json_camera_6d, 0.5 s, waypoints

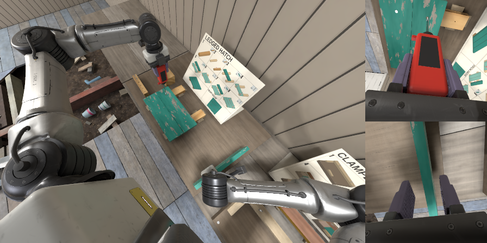R 134 228 514, 24 21 95, 55 77 -31, 42. L -104 -245 581, 8 48 88, 84 -51 21, 42. Base. Head 41 68. Camera 713, 0 -38 -93
{"right": {"position": [0.134, 0.228, 0.514], "rotation": [0.797, -0.599, -0.075, 0.552, 0.773, -0.312], "gripper": 0.042}, "left": {"position": [-0.104, -0.245, 0.581], "rotation": [-0.544, -0.716, 0.438, 0.836, -0.509, 0.205], "gripper": 0.042}, "base": [0.000, 0.000, 0.000], "head": [0.719, 1.183]}

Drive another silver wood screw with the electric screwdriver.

{"right": {"position": [0.134, 0.229, 0.514], "rotation": [0.797, -0.599, -0.075, 0.552, 0.773, -0.312], "gripper": 0.042}, "left": {"position": [-0.104, -0.240, 0.589], "rotation": [-0.542, -0.718, 0.436, 0.837, -0.507, 0.206], "gripper": 0.031}, "base": [0.000, 0.000, 0.000], "head": [0.718, 1.183]}
